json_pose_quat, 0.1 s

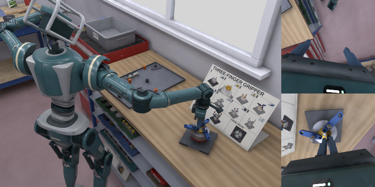R 90 -741 118, 0 0 -100, -100 -1 0, 11. L 331 249 287, 0 0 -100, -42 91 0, 110. Base. Camera -896 -809 1023, 75 29 -60, 36 -93 -1
{"right": {"position": [0.090, -0.741, 0.118], "rotation": [0.001, 0.712, -0.702, 0.000], "gripper": 0.011}, "left": {"position": [0.331, 0.249, 0.287], "rotation": [0.002, -0.216, 0.976, -0.001], "gripper": 0.110}, "base": [0.000, 0.000, 0.000]}

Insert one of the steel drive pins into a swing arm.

{"right": {"position": [0.091, -0.742, 0.116], "rotation": [0.001, 0.712, -0.702, 0.001], "gripper": 0.000}, "left": {"position": [0.331, 0.248, 0.287]}}
